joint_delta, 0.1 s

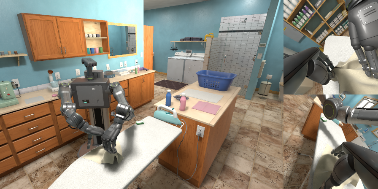R joints 87 -8 28 51 -91 -76, 736 192 930, 12 7 -99, -34 94 3, 114, tips 18 -13 147, 25 123 149, 5 125 149, -15 125 145, -34 123 122. L joints 69 29 58 45 -93 -36, 865 299 990, 11 9 -99, -70 71 -1, 1, tips 19 -46 146, 25 -69 148, 4 -61 149, -15 -60 145, -32 -63 130. Torso joints 589. Camera 1574 434 1611, -93 6 -36, 7 100 -1

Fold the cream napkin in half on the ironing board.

R488493512493501505499t500500500i500502500m500500500r500500500l500500500 L500500500500500500499t499498499i500501500m500502499r500499500l500500500
